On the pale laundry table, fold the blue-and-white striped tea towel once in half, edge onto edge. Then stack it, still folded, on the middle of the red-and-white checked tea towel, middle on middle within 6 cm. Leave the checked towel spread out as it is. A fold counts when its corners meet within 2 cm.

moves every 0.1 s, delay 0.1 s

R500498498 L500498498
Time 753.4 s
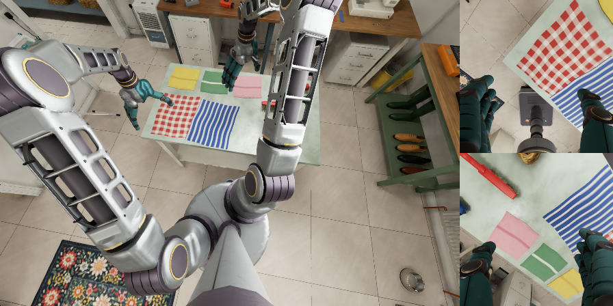C570 R519699453500600500419500442202t500381732i537616735m500616735r463616735e544555359 L386707390500600501582500558202t500620732i537383734m500383734r463383734e407559296

Li500497499r500497499
Li500483493r500483493
Li500472487r500472487
Li500463478r500463478
Li500474482r500474482
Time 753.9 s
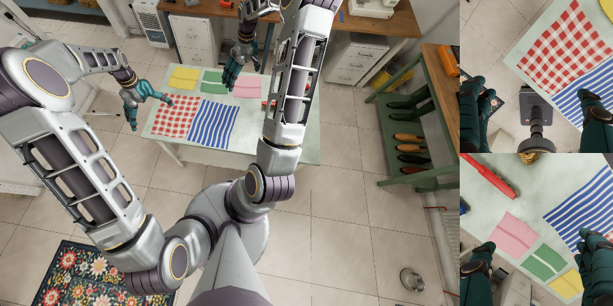C570 R519699453500600500419500442202t500381732i537616735m500616735r463616735e544555359 L386707390500600500582500558202t500620732i537361725m500383734r463361725e407559296

Li500481485r500481485
hold
hold
hold
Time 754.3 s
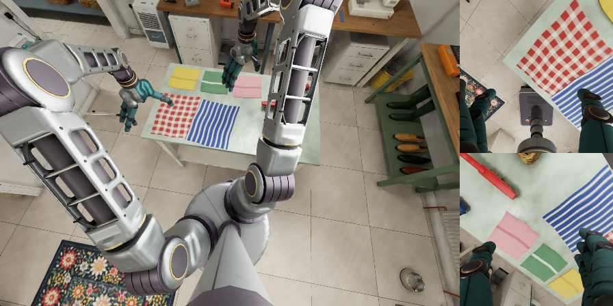C570 R519699453500600500419500442202t500381732i537616735m500616735r463616735e544555359 L386707390500600500582500558202t500620732i537336707m500383734r463336707e407559296

Ri500504499r500504499
Ri500517493r500517493
Ri500527487r500527487
Ri500536478r500536478
hold
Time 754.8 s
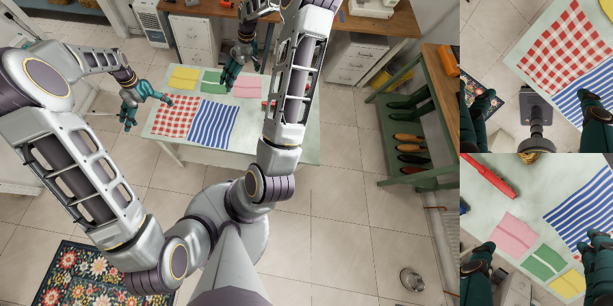C570 R519699453500600500419500442202t500381732i537638725m500616735r463638725e544555359 L386707390500600500582500558202t500619732i537336707m500383734r463336707e407559296

Ri500518487r500518487
Ri500510492r500510492
Ri500506495r500506495
Rt500501500 Lm500501500
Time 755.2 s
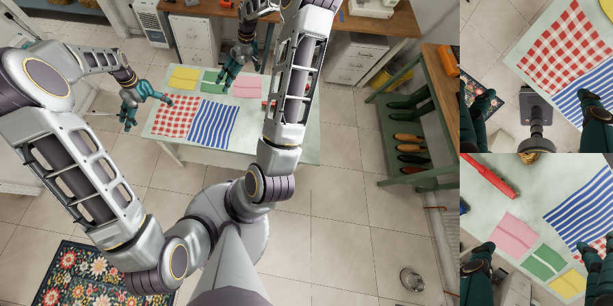C570 R519699453500600500419500442202t500380732i537662708m500616735r463662708e545555359 L386707390500600500582500558202t500619732i537336707m500383734r463336707e407559296

R499499497500502500500t500506500m500494500 L501499499500502500500t500494500m500506500
R498500494500506500500t500511500m500489500 L504500500501506500500t500488500m500512500
R498502490500510500500t500511500m500489500 L507502502501510500500t500489500m500512500
R497503487499514500500t500510499m500489499 L510503503501514500500t500491500m500511500
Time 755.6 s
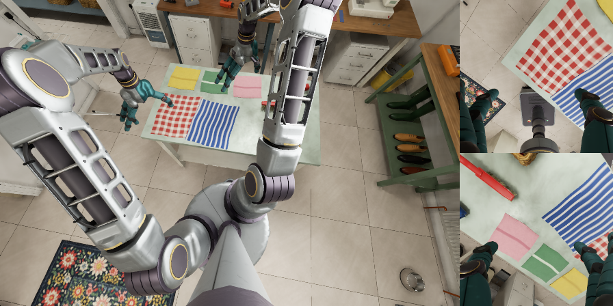C570 R519700452499600500416499446190t500389732i537664707m500607735r463664707e544555359 L387707390500600501585499553189t500610732i537336707m500393735r463336707e407560296

R497504485499515500500t500507500m500489500 L511503504501516500500t500493500m500511500
R497504485499516500500t500506500m500489500 L512504504502516500500t500494500m500511500
R496504485499516500500t500506500m500488500 L512504504502515500500t500494499m500511499
R497504485498516500500t500507500m500489500 L511503503502515499500t500493499m500511500
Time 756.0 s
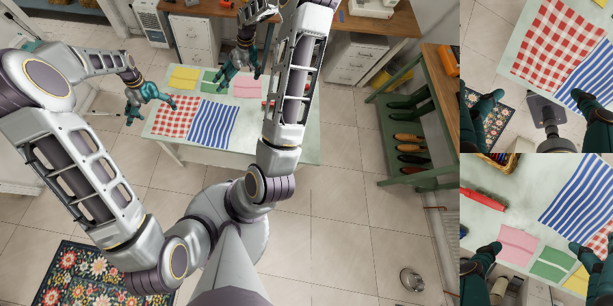C570 R518703446499600499405499467167t500398732i537664707m500593735r463664707e543553357 L392709392500600502595499532166t500602733i537336707m500407735r463336707e407561297

R497504484498515500500t500508500m500489500 L511503504501516499500t500492499m500512500
R497505485498515500500t500508500m500488500 L510503503501516500500t500491500m500513500
R497505485499515500500t500508499m500488500 L512503504502515500500t500491500m500512500
R496505485498515500500t500509499m500488500 L511503504502515500500t500491500m500512500
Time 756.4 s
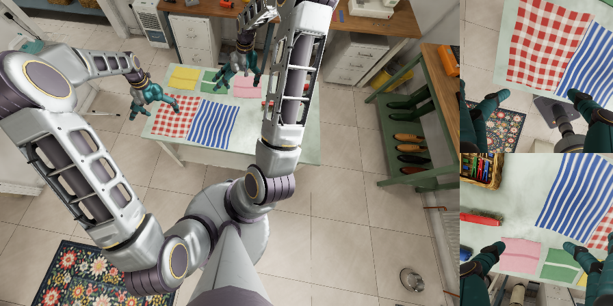C570 R517706441499600497400498491143t500407733i537664707m500578735r463664707e541551356 L397711394501600504600499509142t500592732i537336707m500423734r463336707e406562298

R497504485498515499500t500509500m500488500 L512503503501515499500t500491500m500512500
R497505485498515500500t500509500m500488500 L511504503501515499500t500490500m500512500
R496505485499516500500t500510500m500488500 L511504504502516499500t500490500m500512500
R497504484499516500500t500511500m500488500 L511504503502516500500t500489500m500512500
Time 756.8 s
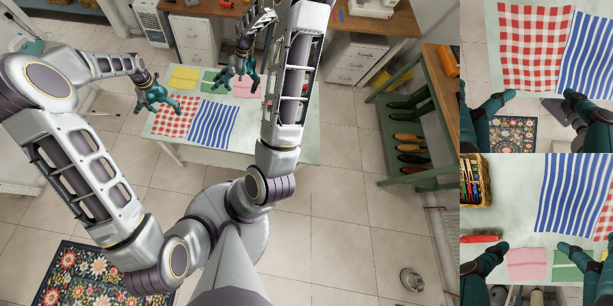C570 R515709435498600495401499514118t500417732i537664707m500564735r463664707e539550355 L401714397502600505599499486117t500582732i537336707m500437734r463336707e405564299

R496504484499515500500t500511500m500488500 L512503503502515500500t500489500m500512500
R497504485498515500500t500510500m500488500 L512503504501515499500t500490500m500512500
R497504485498515500500t500510500m500488500 L511503504501515499500t500490500m500511500
R497505485498515500500t500511500m500495500 L511504504501516500500t500488500m500505500
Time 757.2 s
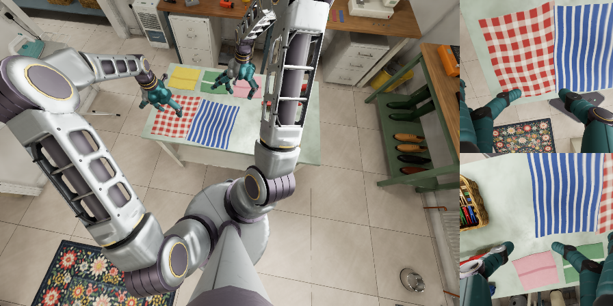C570 R514711430497600494407499537091t500430732i537664707m500549735r463664707e537549354 L406716399504600506593499463090t500570732i537336707m500452735r463336707e403566300

R497505485499516500500t500512500m500496500 L511504504502516500500t500488500m500504500e493512505
R497504485499516500500t500512500m500498500 L512503504502515499500t500488500
R497504485499515501500t500512500 L510503504501515499500t500488500
R496504484499515501500t500512500 L511503504501515499500t500488500
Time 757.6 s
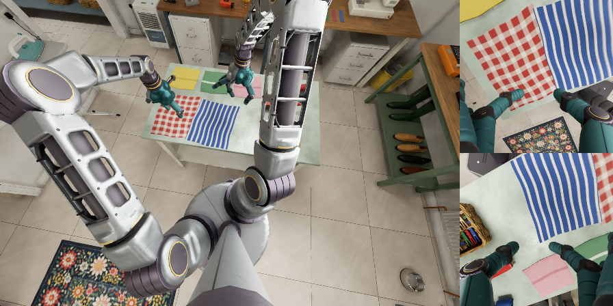C570 R512714424495600494419500558072t500443732i537664707m500544735r463664707e536547353 L411718401505600507581499442071t500556732i537336707m500457734r463336707e401569301

R498505485499515501500t500502499i500499501m500495499r500499501 L511504504501516498500t500497499i500501501m500506499r500501501
R498505485499516501500t500509498i500493506m500483496r500493506 L511504503501516498500t500491498i500508507m500518496r500508507
R497504485499516501500t500505500i500501500m500501500r500501500 L511503504501515498500t500496500i500499500m500499500r500499500
R497504484499515502500t500508499i500498502m500494499r500498502 L512503504501515499500t500492499i500502502m500504499r500502502
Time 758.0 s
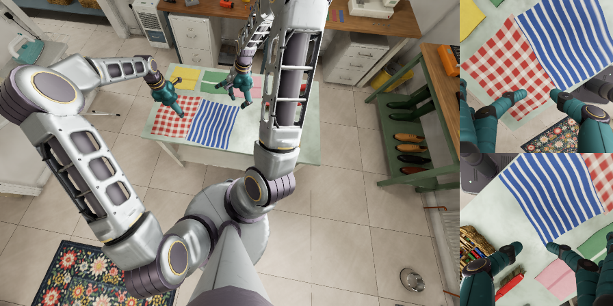C570 R511717418493600494435499576053t500452731i537661709m500534733r463661710e535546351 L416720404509599506565499424051t500547731i537340710m500468732r463340710e399574303

R497504484500515502500t500501501i500504497m500509502r500504497 L511504504500515499500t500500501i500496496m500490502r500496496
R498505484499515501500 L511504504500516499500
R497505484499516501500 L511503505501516498500
R496505485499516501500 L511504504501515498500
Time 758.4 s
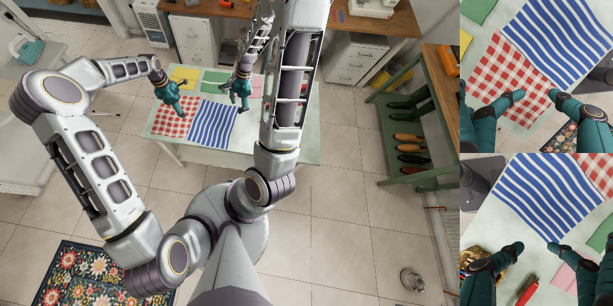C570 R510720413490599496454499589058t500455732i537664707m500541734r463664707e535544350 L421722406511599503545498411057t500545732i537337707m500459734r463337707e398579306

R496504484499515501500 L511503504501515499500
R498504485499515501500 L512504504501516499500
R498504485500516502500 L512504504501516499500
R497505484500516502500 L511504504501515499500
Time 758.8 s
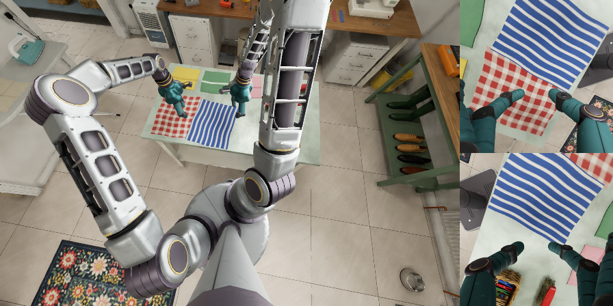C570 R509723407487599498476499597060t500454732i537665706m500542735r463665706e534543348 L426724408514599501523498403059t500545732i537336706m500458734r463336706e398585309

R497505484499515501500 L511503504501515499500
R497505484499515501500 L511503505501515499500
R497505485499515501500 L512504505501515498500
R497504484499515501500 L512504505501515499500e502521510
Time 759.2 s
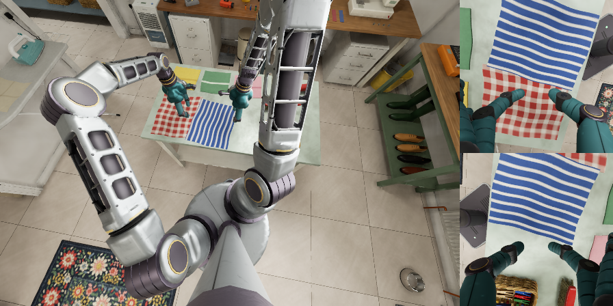C570 R508726401485599500500499600060t500454732i537665706m500542735r463665706e533542347 L431726411515599498500498400059t500545732i537336706m500458734r463336706e398590312

R496504486500514501500 L510503503501514499500
R497503487500513501500 L509502503501513499500
R498502489500510501500 L508502502501510499500
R499501492499507501500 L506501502501507500500
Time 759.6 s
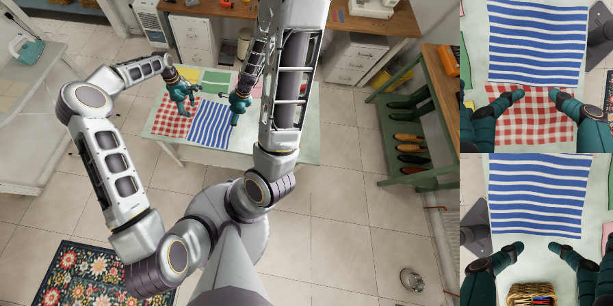C570 R506729396484599503520500598060t500454732i537665706m500542735r463665706e532541346 L435729413516599495479499402059t500545732i537336706m500458734r463336706e399597315

R499500494499504501500 L504500500500504500500
L501499499500502500500
L500498499
R500498498500500500500
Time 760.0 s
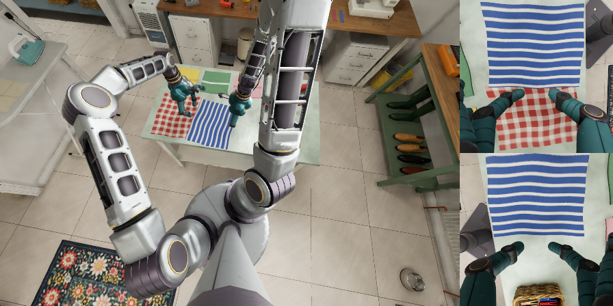C570 R506729395484599504526501597060t500454732i537665706m500542735r463665706e533541346 L436729413516599494473499404059t500545732i537336706m500458734r463336706e400599317

hold
hold
hold
R499497498 L499496498
L499496497
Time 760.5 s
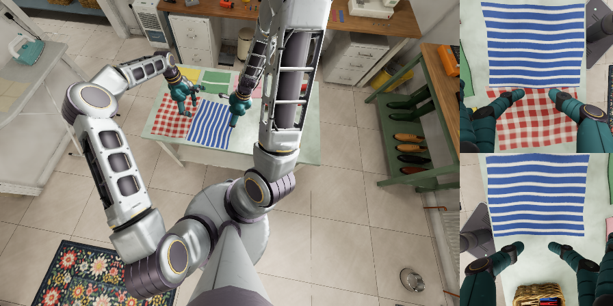C570 R506729395484599504526501597060t500454732i537665706m500542735r463665706e533541346 L436729413516599495474499404059t500545732i537336706m500458734r463336706e400599317

hold
hold
hold
R496506501 L504507499
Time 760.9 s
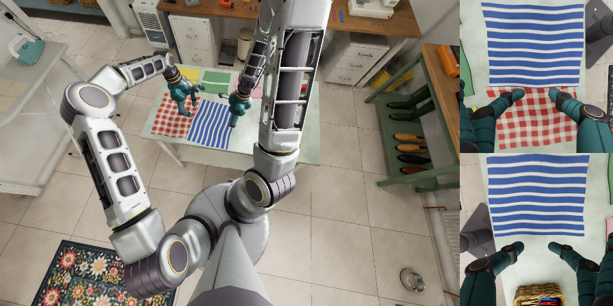C570 R506729394484599504526501597060t500454732i537665706m500542735r463665706e533541346 L436729413516599495474499403059t500545732i537336706m500458734r463336706e400599316

R493515504 L509516499
R489525507500499500500 L513527500500499500500
R487529509 L514532501
R487532508501499500500 L515535500501499500500
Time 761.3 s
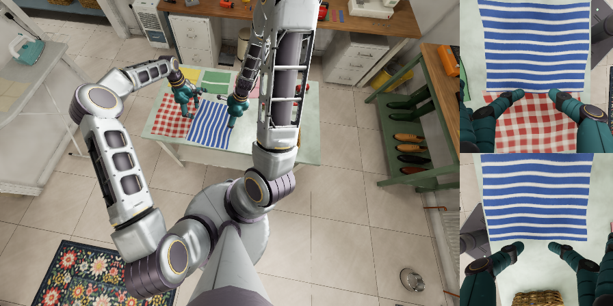C570 R502737397484599503525501597060t500454732i537665706m500542735r463665706e530546352 L440737414516598494475499403059t500545732i537336706m500458734r463336706e402602319

R489531506 L513534499501499500500
R493526503 L508527498
R497520500 L503520498
R499513498 L500513498
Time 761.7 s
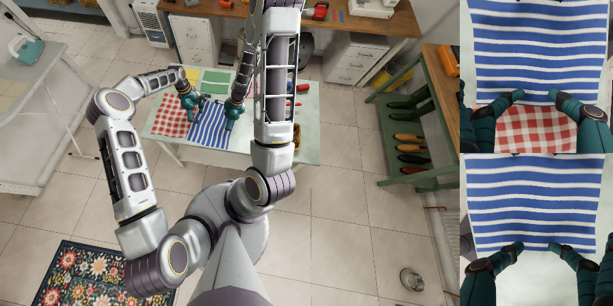C570 R499750399484599503524501597060t500454732i537665706m500542735r463665706e526557362 L445751413516598494476498403059t500545732i537336706m500458734r463336706e406611322

R500508498501500501500 L500509498
R500504498 L499505498
R500502499 L499504498
Lm500498501
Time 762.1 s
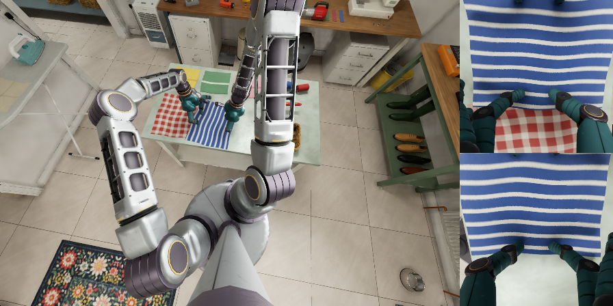C570 R498754400484599503524501597060t500454732i537665706m500542734r463665706e528562366 L444754414516599495476499403058t500545732i537336706m500459734r463336706e406613323

hold
hold
Rt500505500m500496500 L499502498t500495500m500503501
L500501498
Rt500505500m500496500 Lm500504501
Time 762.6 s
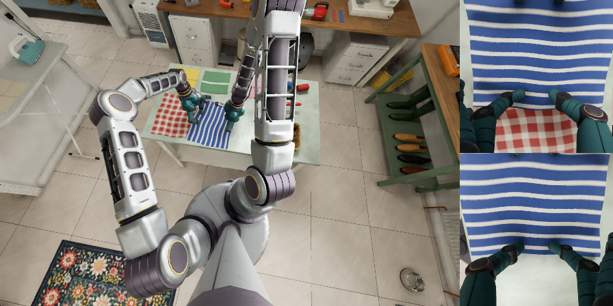C570 R498754400483599504524501597057t500456732i537665706m500541734r463665706e528562366 L444754414516599495476499403056t500544732i537336706m500460734r463336706e406613323

Rt500505500m500496500 L499501497t500495500m500504500
Rt500505500m500496500 Lt500495500m500505500
Rt500505500m500496500 Lt500495500
Rt500505500m500496501 Lt500495500m500505500
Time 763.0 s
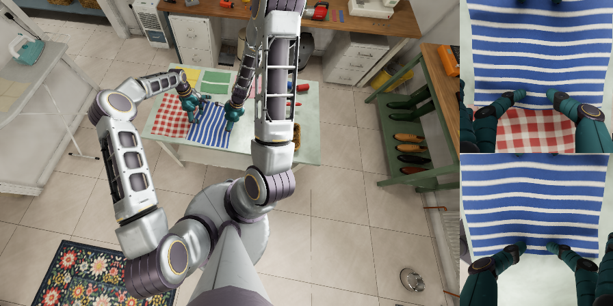C570 R498754400483599503524501597047t500461732i537665706m500536734r463665706e528562366 L444754414516599496476500403048t500539732i537336706m500463734r463336706e406613323

Rt500505500m500496501 Lt500495500m500504500
Rt500505500m500496500 Lt500495500m500504500
Rt500505500m500495500 Lt500495500m500504500
Rt500505500m500495500 Lt500495500m500504500
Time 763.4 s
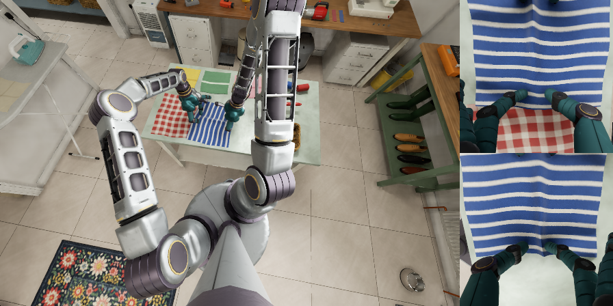C570 R498754400483599503524501597038t500466732i537665706m500532735r463665706e528562366 L444754414516599495476499403040t500535732i537336706m500466734r463336706e406613323

Rt500505500m500495500 Lt500495500m500504500
Rt500505500m500495500 Lt500495500m500504500
Rt500505500m500495500 L501501498500500500500t500495500m500504500
Rt500505500m500496500 Lt500494500m500504501
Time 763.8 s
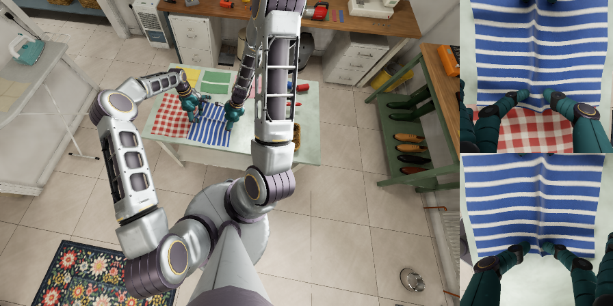C570 R498754400483599503524501597027t500471732i537665706m500526734r463665706e528562366 L444754414516599495476499403032t500531732i537336706m500471734r463336706e406613323

Rt500505500m500496500 Lt500494500m500504501
Rt500505500m500496500 Lt500494500m500505500
Rt500505500m500496500 Lt500494500m500505500
Rt500505500m500496500 Lt500494500m500506500
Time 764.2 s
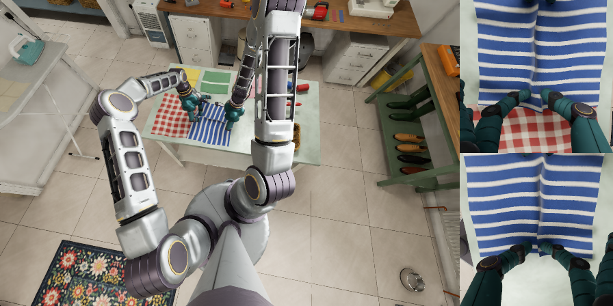C570 R498754400483599503524501597017t500476732i537665706m500521734r463665706e529562366 L444754414516599495476499403022t500525732i537336706m500475735r463336706e407613323

Rt500505500m500496500 Lt500494500m500505500
Rt500505500m500496500 Lt500493499m500506499
Rt500505500m500496500 L500502498t500493499m500507499
Rt500505500m500495500 Lt500493499m500502499
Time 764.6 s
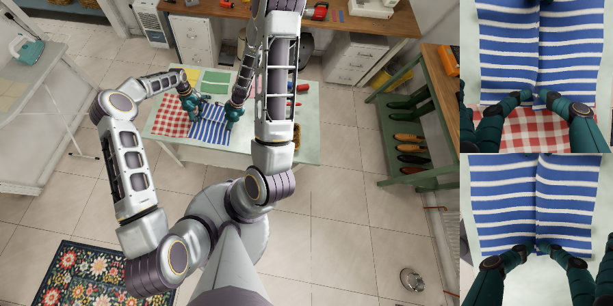C570 R498754400483599503524501597009t500480732i537665706m500517734r463665706e529562366 L444754414516599495476499403015t500521733i537336706m500477735r463336706e406613323

Rt500505500m500495500 Lt500494498i500501502m500510497r500501502
Rt500501500m500494500 Lt500485493i500506505m500524490r500506505
Rt500505498i500499501m500493497r500499501 Lt500477489i500510508m500537483r500510508
Rt500515494i500495504m500478490r500495504 Lt500478490i500510508m500532484r500510508
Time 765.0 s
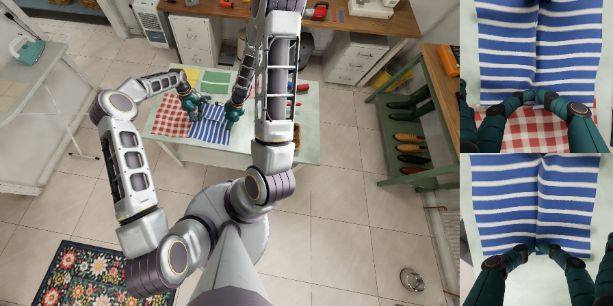C570 R498754400483599503524501597005t500482733i537665706m500515736r463665706e529562366 L444754414516599495476499403000t500515730i537340710m500486732r463340710e406613323

Rt500524489i500490508m500466482r500490508 Lt500478490i500510508r500510508
Rt500527487i500490508m500462479r500490508 Li500510507r500510507
R500501498i500490508r500490508 Li500511507r500511507
Rt500525488i500490507r500490507 Li500511507r500511507
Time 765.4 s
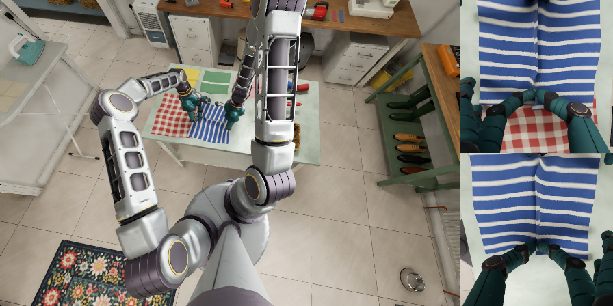C570 R499754400483599503524501597001t500485731i537654715m500514735r463654715e529562366 L444754414516599495476499403000t500514730i537353719m500487732r463353719e406614323

R500501498i500489507m500462480r500489507 Li500511506r500511506
R501498499i500489507r500489507 L499497499501501500500i500511506r500511506
R502494499501501499500i500489507r500489507 L499492500502501500500i500511506r500511506
R501489500502501499500i500489506r500489506 L499487501503501499500i500509505r500509505
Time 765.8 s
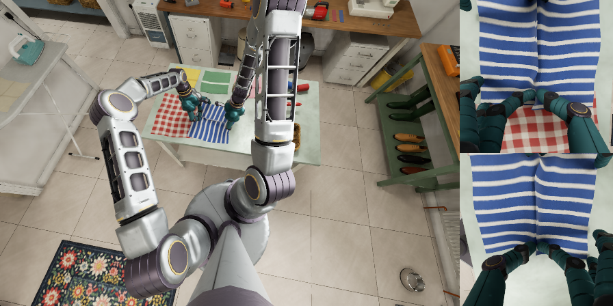C570 R499753400483599504524501597000t500485731i537641724m500514735r463641724e529561366 L444754414516599495475499403000t500514730i537366727m500487732r463366727e406613323

R501485500503500499500i500489506r500489506 L500483502503500499500t500483492i500510505m500525488r500510505
R501483501503500499500i500492504r500492504 L500482501503500499500t500488495i500509504m500518493r500509504e494494496
R501484501502500499500i500493503r500493503 L501484501502500499500t500492497m500512496e494497496
R500489501i500495502r500495502 L500489500i500501500r500501501
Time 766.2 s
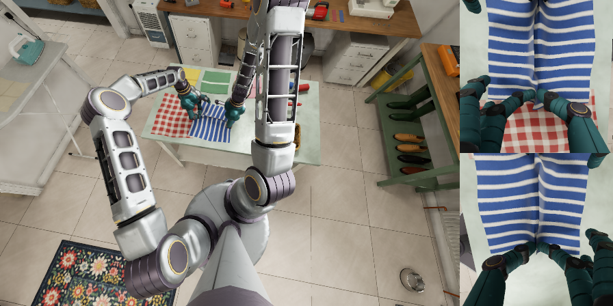C570 R499748401484598508525497597000t500485731i537629731m500514735r463629731e528557362 L444748415517599499475503403000t500514731i537378733m500486732r463378733e404609321

Lt500491496i500498499m500513495r500498499
R500499499500500500500 L500499499500500500500t500489496m500515494
R499499499 Lt500490496m500513495
Li500499500
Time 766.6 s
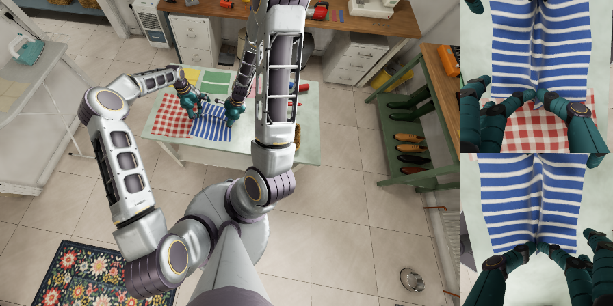C570 R500747401485598508525496597000t500486731i537625732m500514735r463625732e528555360 L445747416517599500475504403000t500515731i537377733m500486733r463377733e403608320

Lr500499500
Li500499500
hold
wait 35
R501489502502500499500 L501489501502500499500
